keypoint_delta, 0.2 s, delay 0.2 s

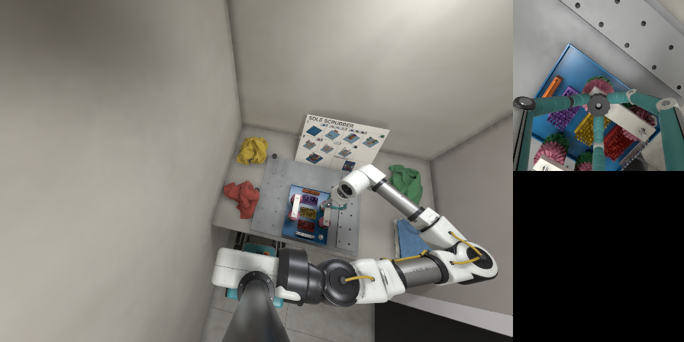R 354 1000 257, 0 100 0, -13 0 -99, 25, tips 0 -19 198, 17 9 198, -15 9 198. Base. Camera 1910, -1 92 40, 100 1 0

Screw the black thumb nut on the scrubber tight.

R500501501520499471480499530t500515495i479487491m520488491 B500500500
